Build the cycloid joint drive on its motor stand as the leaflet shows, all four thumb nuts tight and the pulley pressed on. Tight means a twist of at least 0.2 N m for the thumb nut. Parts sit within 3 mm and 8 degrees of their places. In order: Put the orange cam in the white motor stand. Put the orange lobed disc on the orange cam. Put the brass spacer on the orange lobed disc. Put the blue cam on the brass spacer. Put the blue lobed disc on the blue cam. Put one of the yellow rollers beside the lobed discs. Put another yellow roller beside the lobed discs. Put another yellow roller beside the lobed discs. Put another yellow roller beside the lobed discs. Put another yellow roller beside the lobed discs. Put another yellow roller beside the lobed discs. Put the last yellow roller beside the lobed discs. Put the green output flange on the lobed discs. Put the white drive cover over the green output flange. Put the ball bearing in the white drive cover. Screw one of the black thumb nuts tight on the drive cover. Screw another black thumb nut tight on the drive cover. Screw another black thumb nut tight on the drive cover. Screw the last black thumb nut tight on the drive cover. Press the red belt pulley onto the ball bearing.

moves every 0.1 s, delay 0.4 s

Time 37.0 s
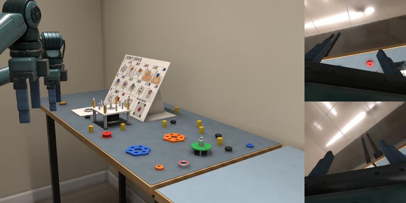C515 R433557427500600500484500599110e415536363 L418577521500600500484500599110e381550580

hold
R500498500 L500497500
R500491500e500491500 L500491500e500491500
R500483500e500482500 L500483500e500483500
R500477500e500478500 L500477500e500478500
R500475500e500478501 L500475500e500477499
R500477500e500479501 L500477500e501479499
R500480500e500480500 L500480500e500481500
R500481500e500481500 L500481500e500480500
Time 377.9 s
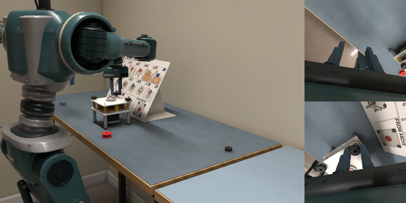C515 R458590622500600499600500507023e493532556 L397581639500600500590500456050e323520626

R500502501501546500500
R500502501500546500500
R500502501500547500500
R500502501500547500500
R500502501500546500500
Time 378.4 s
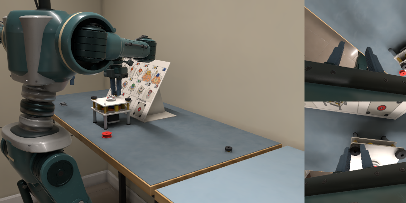C515 R458590622500600500570500428023e493533556 L396581640500600500590500456050e323520626

R500502501500546500500
R500502501500547500500
R500502501500546500500
R500502501500532500500
R500502501500514500500
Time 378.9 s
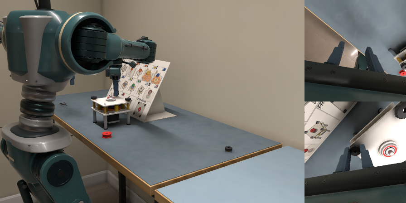C515 R458590623500600500490500400023e493534556 L396581640500600500590500456050e323520626

hold
hold
R500500500
hold
hold
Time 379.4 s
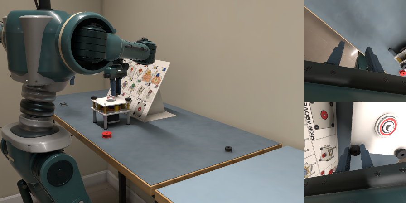C515 R458590623500600500439500421023e493535556 L396581640500600500590500456050e323520626

hold
R500500501500500500515
R500500501500500500512
hold
hold
hold
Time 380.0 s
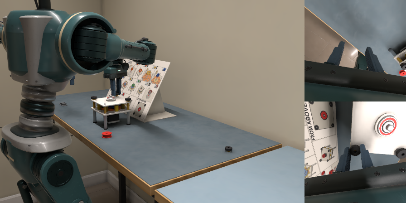C515 R458590623500600500439500421025e493534556 L396581640500600500590500456050e323520626

hold
R500500500500497500500
R500500500500479500500
R500500500500459500500
R500500500500451500500
R500500500500450500500
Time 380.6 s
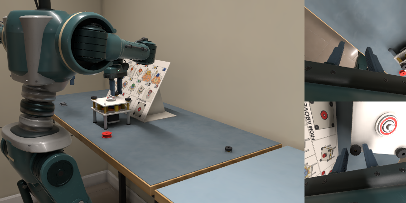C515 R458590623500600500440500420035e493534556 L397581640500600500590500456050e323520626

R500501500500450500500
R500501500500450500500
R500500500500449500500
R500499500500449500500
R500500500500450500500
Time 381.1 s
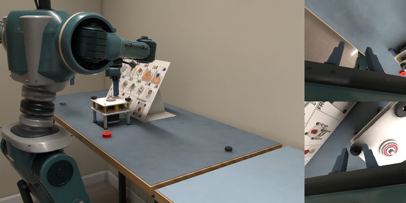C515 R458590623499600500523500403035e493533556 L397581640500600500590500456050e323520626

R500500499500450500500
R500500500500449500500
R500500500500449500500
R500500500500449500500
R500500500500450500500
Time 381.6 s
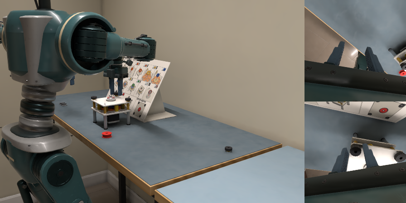C515 R458590622500600499593500464035e493531556 L397581640500600500590500456050e323520626

R500500500500450500500
R500500500500449500500
R500500500500449500500
R500500500500450500500
R500500500500450500500
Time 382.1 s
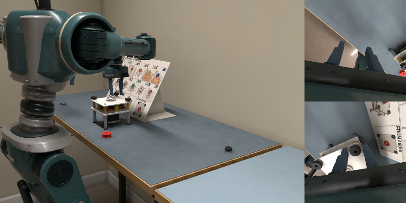C515 R458590622501600499583500556035e493530557 L397581640500600500590500456050e323520626

R500500500499449500500
R500500500499449500500
R500500500500450500500
R501500500500450500500
R501500501500449500500
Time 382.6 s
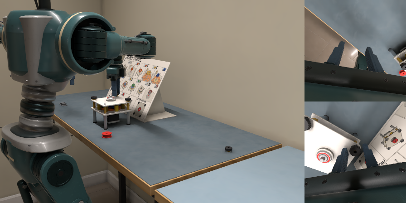C515 R458590622501600500501500600035e493529557 L397581640500600500590500456050e323520626

R500500501500449500500
R499500501500449500500
R500500500500450500500
R501500500500453500500
R501500500500471500500
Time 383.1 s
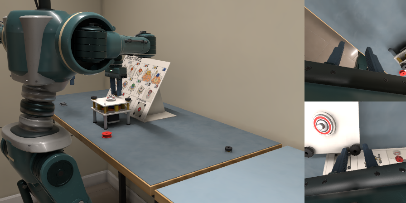C515 R458590623501600501419500558035e493528557 L397581640500600500590500456050e323520626

R500500500500490500500
hold
hold
R500500500500500500497
hold
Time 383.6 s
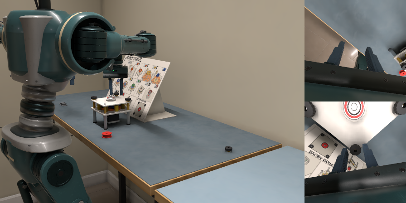C515 R458590623500600501400500498035e494528557 L397581640500600500590500456050e323520626

R499500499
R499500499500500500497
hold
R501500500499500500497
hold
R499500500500500500497
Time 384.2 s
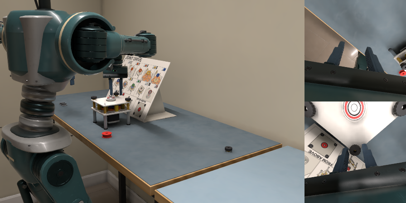C515 R458590623500600501400500497029e494528557 L396581640500600500590500456050e323520626

R499500500
R500500500500500500497
hold
hold
R500500500500500500497
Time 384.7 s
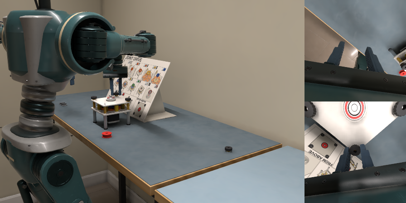C515 R458590623500600500400500497024e493528557 L397581640500600500590500456050e323520626

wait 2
R500500500500511500500
R500500500500529500500
R500500500500542500500
R500501500500545500500
R500501500500546500500
R499501500500546500500
R499501500500545500500
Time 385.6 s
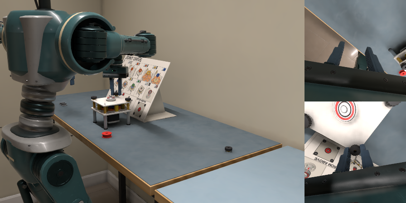C515 R458590623500600500406500534024e493528557 L397581640500600500590500456050e323520626

R499500500500546500500
R499500500500546500500
R499500501501546500500
R499500501501546501500
R499501501500545501500
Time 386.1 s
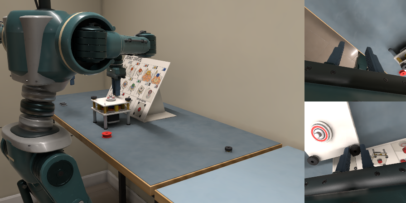C515 R458590622501600500466500594024e493528557 L397581640500600500590500456050e323520626

R499501501500545500500
R499500501500546500500
R499500501501546500500
R499500501501546500500
R499500501501545500500
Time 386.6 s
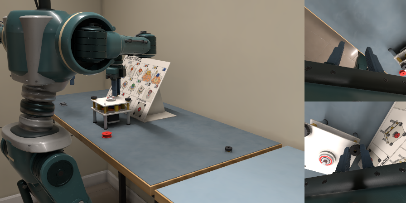C515 R458590622500600500550500587024e493528557 L397581640500600500590500456050e323520626

R500500501500545500500
R500500501500546501500
R500500501501546500500
R500501501501546500500
R500501501500546500500
